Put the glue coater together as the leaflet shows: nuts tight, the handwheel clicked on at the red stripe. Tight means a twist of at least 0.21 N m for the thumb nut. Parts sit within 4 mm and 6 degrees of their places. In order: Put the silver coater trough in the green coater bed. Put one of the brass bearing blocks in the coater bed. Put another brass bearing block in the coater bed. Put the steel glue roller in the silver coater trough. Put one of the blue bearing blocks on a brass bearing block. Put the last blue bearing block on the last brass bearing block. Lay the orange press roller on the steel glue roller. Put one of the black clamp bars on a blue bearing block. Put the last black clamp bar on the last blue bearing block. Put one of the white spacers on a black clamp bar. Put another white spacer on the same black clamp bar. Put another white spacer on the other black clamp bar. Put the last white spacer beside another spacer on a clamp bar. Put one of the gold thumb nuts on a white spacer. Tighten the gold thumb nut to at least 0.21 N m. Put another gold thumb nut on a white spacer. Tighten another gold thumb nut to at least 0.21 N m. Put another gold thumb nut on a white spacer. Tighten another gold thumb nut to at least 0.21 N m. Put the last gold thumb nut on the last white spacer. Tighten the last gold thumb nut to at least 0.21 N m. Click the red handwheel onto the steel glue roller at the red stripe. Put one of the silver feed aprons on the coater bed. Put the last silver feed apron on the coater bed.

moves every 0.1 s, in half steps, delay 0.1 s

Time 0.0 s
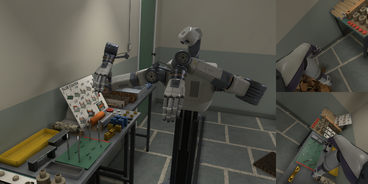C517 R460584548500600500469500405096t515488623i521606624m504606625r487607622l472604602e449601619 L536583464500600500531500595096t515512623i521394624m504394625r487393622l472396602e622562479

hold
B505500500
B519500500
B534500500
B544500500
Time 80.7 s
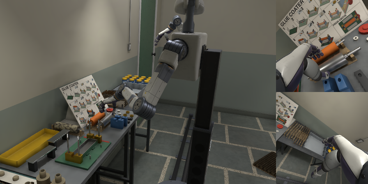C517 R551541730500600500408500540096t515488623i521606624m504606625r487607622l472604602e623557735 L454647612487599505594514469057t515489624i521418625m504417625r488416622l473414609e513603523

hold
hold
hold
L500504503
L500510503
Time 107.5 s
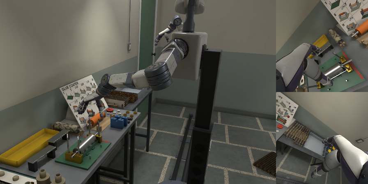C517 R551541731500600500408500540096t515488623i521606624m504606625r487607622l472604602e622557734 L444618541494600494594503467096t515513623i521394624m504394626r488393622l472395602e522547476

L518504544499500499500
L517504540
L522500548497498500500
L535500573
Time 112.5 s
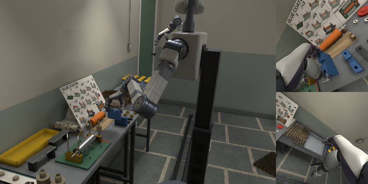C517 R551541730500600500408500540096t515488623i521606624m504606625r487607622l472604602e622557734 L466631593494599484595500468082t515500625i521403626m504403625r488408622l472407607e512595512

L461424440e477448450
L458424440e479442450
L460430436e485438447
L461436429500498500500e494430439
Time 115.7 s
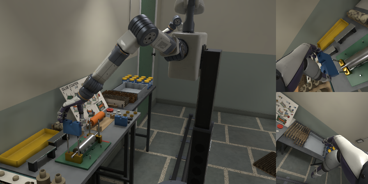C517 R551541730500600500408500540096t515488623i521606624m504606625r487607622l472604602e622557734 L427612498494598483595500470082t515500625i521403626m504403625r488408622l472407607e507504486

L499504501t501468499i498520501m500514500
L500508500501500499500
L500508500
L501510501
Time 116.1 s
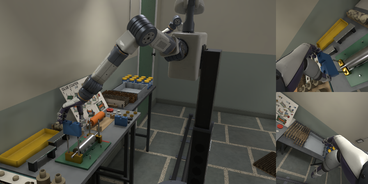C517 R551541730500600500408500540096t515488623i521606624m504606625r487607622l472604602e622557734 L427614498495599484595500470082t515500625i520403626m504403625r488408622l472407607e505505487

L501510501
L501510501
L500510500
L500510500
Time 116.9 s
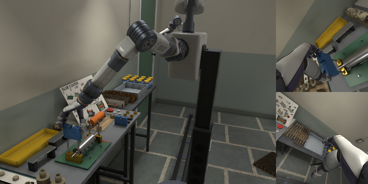C517 R551541730500600500408500540096t515488623i521606624m504606625r487607622l472604602e622557734 L427619498495599484595500470082t515500625i520403626m504403625r488408622l472407607e506510485

L501510501
L501514499
L499516499
L499512499
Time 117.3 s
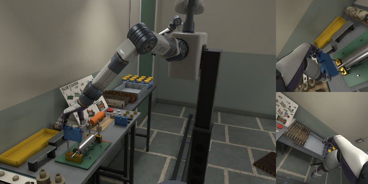C517 R551541730500600500408500540096t515488623i521606624m504606625r487607622l472604602e622557734 L427622498495599484595500470082t515500625i520403626m504403625r488408622l472407607e506513484

L500510500
L501508501
L501508501
L501510501
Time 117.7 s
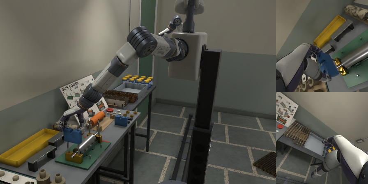C517 R551541730500600500408500540096t515488623i521606624m504606625r487607622l472604602e622557734 L428624498495599484595500470082t515500625i520403626m504403625r488408622l472407607e506516483

L501512501
L500510500
L500510500
L500510500
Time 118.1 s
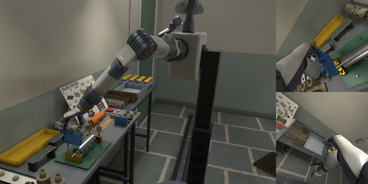C517 R551541730500600500408500540096t515488623i521606624m504606625r487607622l472604602e622557734 L427626498495599484595500470082t515500625i520403626m504403625r488408622l472407607e506519483

L501510501t500469499i500520502
L501510501
L500512500
L500512500
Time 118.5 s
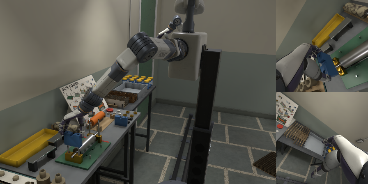C517 R551541730500600500408500540096t515488623i521606624m504606625r487607622l472604602e622557734 L428629498495599484595500470082t514500625i521403626m504403625r488408622l472407607e507522482

L501512501
L501510501
L500510500
L500510500
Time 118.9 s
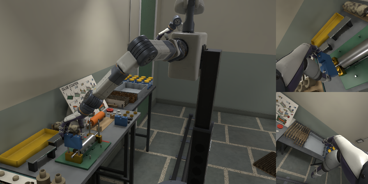C517 R551541730500600500408500540096t515488623i521606624m504606625r487607622l472604602e622557734 L428632498495599484595500470082t514500625i521403626m504403625r488408622l472407607e507525481

L500510500
L499510501
L499512501
L500512500
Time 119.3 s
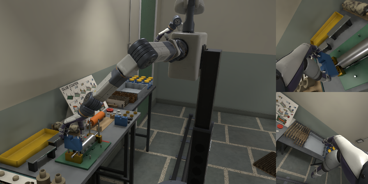C517 R551541730500600500408500540096t515488623i521606624m504606625r487607622l472604602e622557734 L427634498495599484595500470082t514500625i521403626m504403625r488408622l472407607e508528481

L501510501
L499510501
L499512501
L500512500
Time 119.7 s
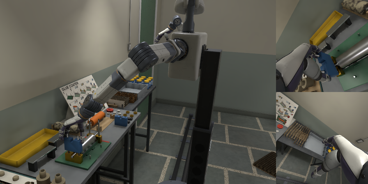C517 R551541730500600500408500540096t515488623i521606624m504606625r487607622l472604602e622557734 L427637498495599484595500470082t514500625i521403626m504403625r488408622l472407607e508531481

L500510500
L500510500
L500510500
L500506500
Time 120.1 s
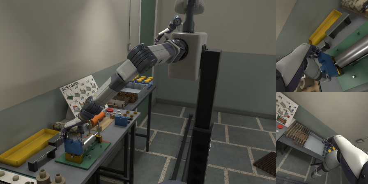C517 R551541730500600500408500540096t515488623i521606624m504606625r487607622l472604602e622557734 L427639498495599484595500470082t514500625i521403626m504403625r488408622l472407607e507532481

L500504500t502469499i500520501
L500504500
L503504500e490496507
L501504501
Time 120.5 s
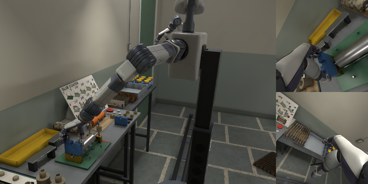C517 R551541730500600500408500540096t515488623i521606624m504606625r487607622l472604602e622557734 L427640498495599484595500470082t514501625i521404626m504403626r488408622l472407607e506532482

L501506501
L501506501
L501504501
hold
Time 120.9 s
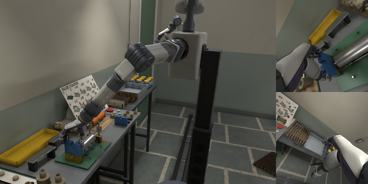C517 R551541730500600500408500540096t515488623i521606624m504606625r487607622l472604602e622557734 L427641498495599484595500470082t514501625i521404626m504403625r488408622l472407607e504531483

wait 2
Lt502482501i500511501m500507500
L500502500t500498500i500501500m500501500
L500494500t500502500i500498500m500498500r500498500l500499500
L500484500t500503500i500499501m500496500r500495500l501499500
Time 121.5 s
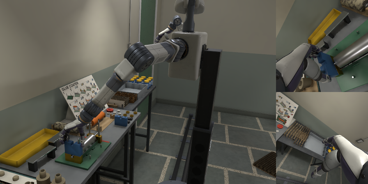C517 R551541730500600500408500540096t515488623i521606624m504606625r487607622l472604602e622557734 L427641498495599484595500470086t514503625i521402625m504402625r488408622l472406607e504530483

L500472500t500507499i500494500m500492500r500487500l500492496
L501462501t501508498i500493498m500492500r500488500l500490495
L500452503m500495500r500492500l500493496
L500444503t501503499l499494497
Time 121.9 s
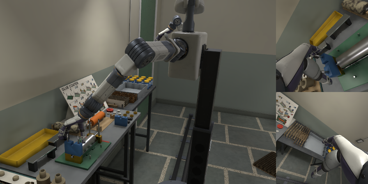C517 R551541730500600500408500540096t515488623i521606624m504606625r487607622l472604602e622557734 L427633498495599484595500470096t515511623i521398625m504394626r488394622l473398603e505524483

L504436504
L508436511
L519452537
L530474565
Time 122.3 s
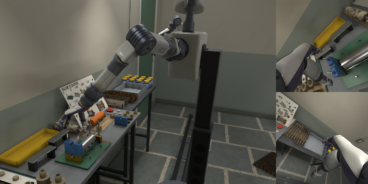C517 R551541730500600500408500540096t515488623i521606624m504606625r487607622l472604602e622557734 L429621502495599484595500470096t515512623i521399626m504394626r488394622l472395602e506512484

L539492585
L540500590
L539500594e503524494
L537498595e497530494
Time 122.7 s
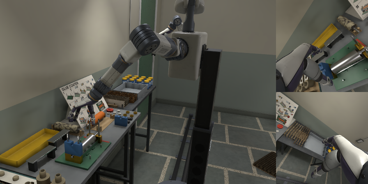C517 R551541730500600500408500540096t515488623i521606624m504606625r487607622l472604602e622557734 L438620521495599484595500470096t515512623i521399626m504394626r488394622l472395602e509514482

L541500597e500548492
L543500595e509578483
L543502592e529630478
L537500584e544668485
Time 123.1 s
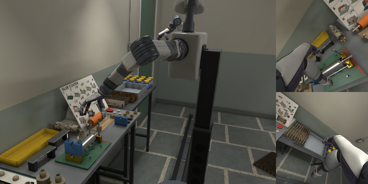C517 R551541731500600500408500540096t515488623i521606624m504606625r487607622l472604602e622557734 L446619541495599484595500470096t515512623i521399626m504394626r488394622l472395602e511531479

L541504588e535678507
L541500594e515654533
L538500597499502501500
L538502599
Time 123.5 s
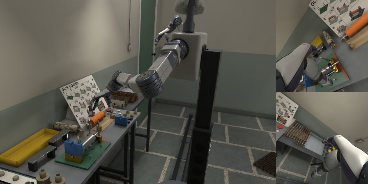C517 R551541730500600500408500540096t515488623i521606624m504606625r487607622l472604602e622557734 L455619560495599484595500470096t515512623i521399626m504394626r488394622l472395602e515565484

L541502597
L543500595
L543498590
L543498590
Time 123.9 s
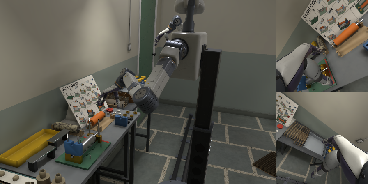C517 R551541730500600500408500540096t515488623i521606624m504606625r487607622l472604602e622557734 L464619580494599484595500469096t515512623i521399626m504394626r488394622l472395602e512586501

L544498594
L543500595e480558600
L540504595
L539510591
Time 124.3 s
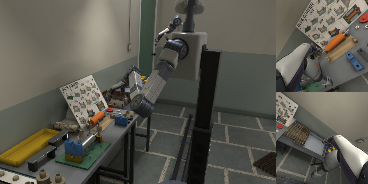C517 R551541730500600500408500540096t515488623i521606624m504606625r487607622l472604602e622557734 L473619600494599484595500469096t515512623i521399626m504394626r488394622l472395602e509599521

L530536571
L521564547
L511580520
L504582504e521506485
